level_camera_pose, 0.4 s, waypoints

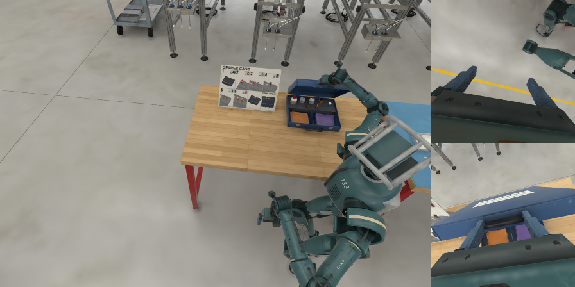R 690 963 1241, 9 75 66, 99 1 -15, 80. L 258 1104 403, 0 100 0, 100 0 -7, 110. Base. Camera 1272, 0 79 62, 100 0 0
R672741560509575566599501485080 L565776351500600500600500493110 B500500500

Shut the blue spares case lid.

R671747552509577563599500485077 L564776351
